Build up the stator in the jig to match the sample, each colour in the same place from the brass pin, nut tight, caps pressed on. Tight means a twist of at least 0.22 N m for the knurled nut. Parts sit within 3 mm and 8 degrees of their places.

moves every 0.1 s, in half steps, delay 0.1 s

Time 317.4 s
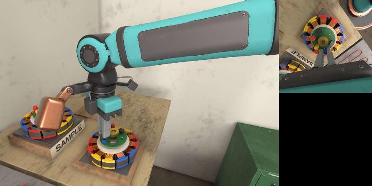C524 R480579345501600500566499425012

R501506497
R501506497
R502508499
R502508499
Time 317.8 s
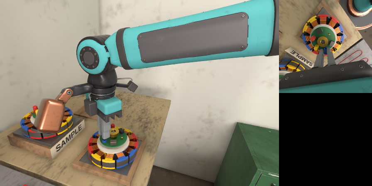C524 R480580345501600500566499425012

R502508499
R502506499
R502506499
R502506499
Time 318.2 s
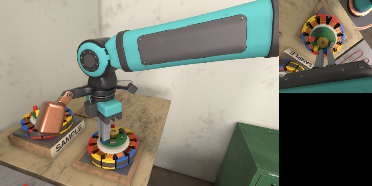C524 R480581345501600500566499425012

R502506499
R502506499
R502508499
R502510499
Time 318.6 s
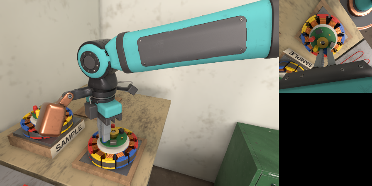C524 R480582345500600500566499425012

R502512499
R502514499
hold
hold
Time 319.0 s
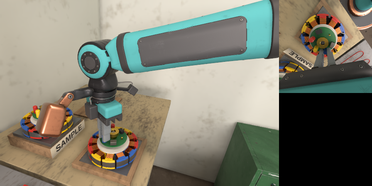C524 R480582345500600500566499425012

hold
R502508499
R502504499
R502500499
R500496500
R502494499
R502492499
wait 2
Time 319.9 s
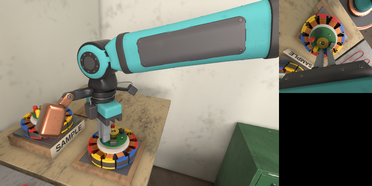C524 R480582345501600500566499425012

hold
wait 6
R502494499
R502490499
R502486499
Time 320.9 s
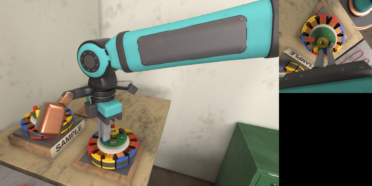C524 R480581345501600500566499425012

R502486499
hold
hold
R502500499
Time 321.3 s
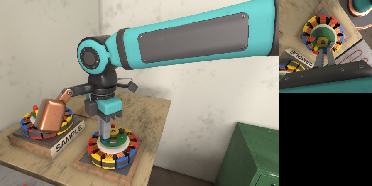C524 R480579345501600500566499425012

R502504499
R502508499
R502508499
R502508499
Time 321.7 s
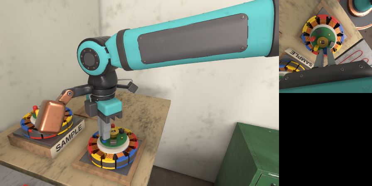C524 R480581345501600500566499425012

R502508499
R502508499
R502508499
R502508499
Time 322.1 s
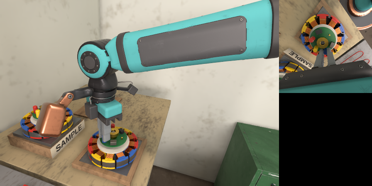C524 R480582345501600500566499425012

R502510499
R502512499
R502514499
R502516499
R502518499
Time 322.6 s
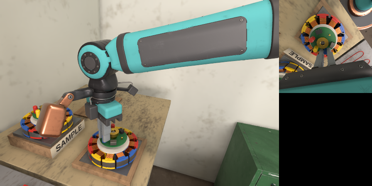C524 R480582345500600500566500425012

R502518499
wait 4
R502510499
R502506499
R502504499
R502500499
hold
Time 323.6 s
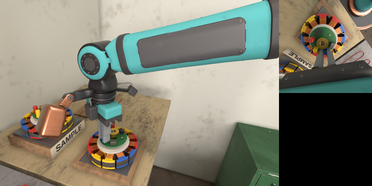C524 R480583345501600500566499425012

R502498499
hold
hold
hold
hold
hold
hold
hold
R502496499
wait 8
R502496499500500500515
R502496499500500500506
hold
hold
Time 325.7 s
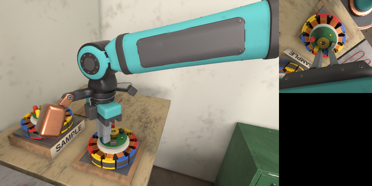C524 R480582345500600500566500425017

hold
hold
R502486499
R502474499500500500504
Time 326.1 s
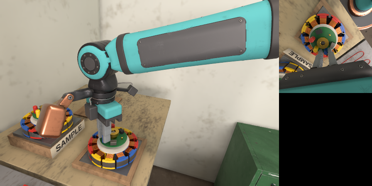C524 R480582345500600500566500425018

R504454499
R506438498500500500522
R507424497
R510414498500500500515
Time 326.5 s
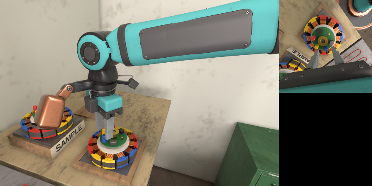C524 R480574344500600500566500425042

R512418497
R512428497500500500509
R510442498
R510454498499500498503
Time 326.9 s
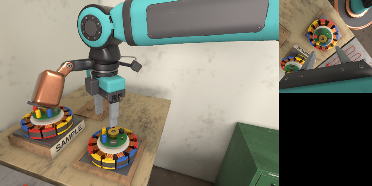C524 R482563344500600500566500425065

R508466499
R506476500
R504484500
hold
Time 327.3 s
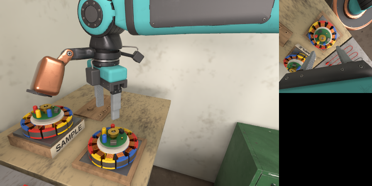C524 R483558344501600500566499425068

R502492499
R502494499500500500505
hold
hold
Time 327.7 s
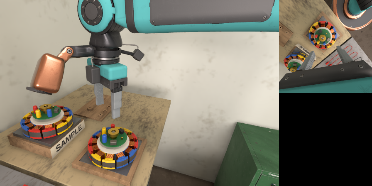C524 R483557344501600500566499425073

R502498499501500502497
hold
hold
hold
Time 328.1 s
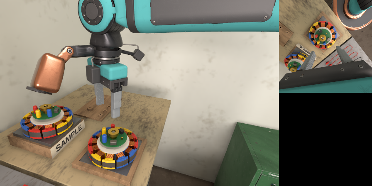C524 R483557344500600500566500425070

hold
hold
hold
hold
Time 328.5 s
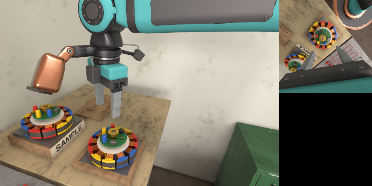C524 R483557344500600500566500425070

hold
hold
hold
hold
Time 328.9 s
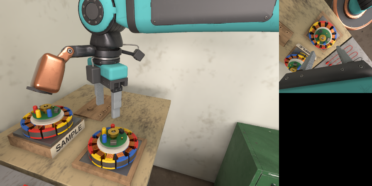C524 R483557344500600500566500425070

done
